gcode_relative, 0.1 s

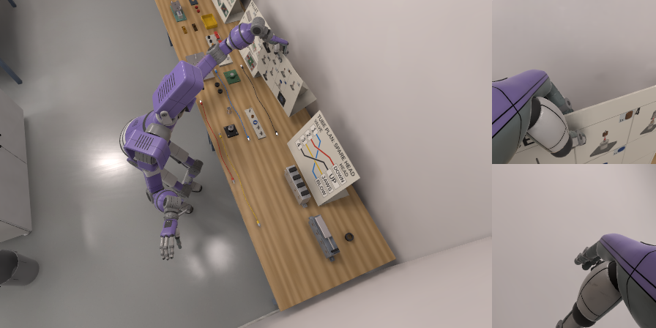R 360 -562 197, 44 -76 -48, 3 -53 85, 96, tips 15 -12 123, 21 106 124, 4 106 125, -13 107 122. L 542 534 356, 35 -36 -86, -78 -62 -7, 0, tips 15 -32 123, 21 -45 124, 5 -43 120, -12 -47 122. Base. Camera 702 -704 1514, -12 44 -89, 95 31 2

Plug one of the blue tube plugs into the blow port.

T2 G91 G1 X0.1 Y-0.4 Z-17.8
